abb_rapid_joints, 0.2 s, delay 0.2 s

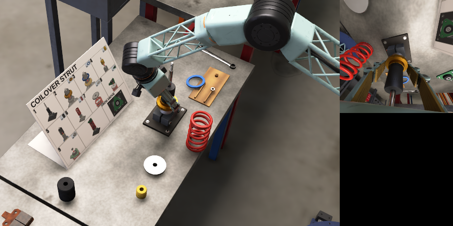R joints -10 62 71 -25 66 -45, 921 25 117, -19 -43 -88, 93 -37 -3, 83. Torso joints 155. Camera 431 1146 1520, 25 -59 -77, -87 -48 9
MoveAbsJ [-10.1,62.4,70.5,-25.1,66.0,-44.6], vmax, fine, tool0;
g_MoveTo 82.7;
Set_torso [154.9];

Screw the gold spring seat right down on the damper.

MoveAbsJ [-5.6,68.6,55.2,-10.9,82.5,-19.4], vmax, fine, tool0;
g_MoveTo 68.0;
